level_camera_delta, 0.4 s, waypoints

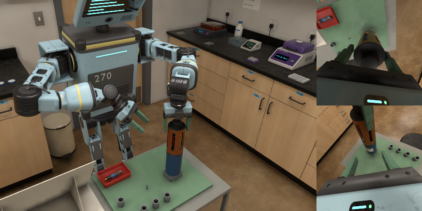R -43 688 957, 74 65 -16, -21 -1 -98, 70. L 100 678 926, 1 100 1, 99 -1 13, 87. Base. Camera 978, 2 52 85, 100 -3 0

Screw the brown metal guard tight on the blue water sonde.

R500500500 L500500500499414499500 B500500500
